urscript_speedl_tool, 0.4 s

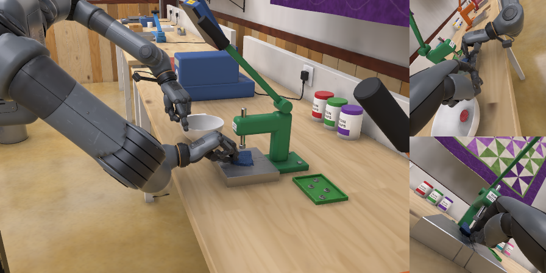R 77 469 999, 78 58 23, 56 -81 17, 0, tips 16 35 125, 24 47 124, 6 49 125, -14 42 57. L -86 441 1182, 7 99 -8, -64 10 76, 0, tips 35 -77 94, 30 -110 121, 6 -40 65, -13 -37 60. Camera 524, 0 38 93, 100 0 0

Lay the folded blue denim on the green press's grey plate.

speedl(in_tool([0.001, 0.002, -0.024, -0.13, 0.00, 0.00]), a=5) # right
rq_move(192) # right
set_thumb([-0.002, -0.047, 0.006]) # right
set_index([0.004, 0.047, 0.003]) # right
set_middle([0.000, 0.048, 0.005]) # right
set_ring([0.000, -0.003, 0.018]) # right
speedl(in_tool([0.000, 0.000, 0.000, 0.00, 0.00, 0.00]), a=5) # left
rq_move(255) # left
set_thumb([0.000, 0.000, 0.000]) # left
set_index([0.000, 0.000, 0.000]) # left
set_middle([0.000, 0.000, 0.000]) # left
set_ring([0.000, 0.000, 0.000]) # left
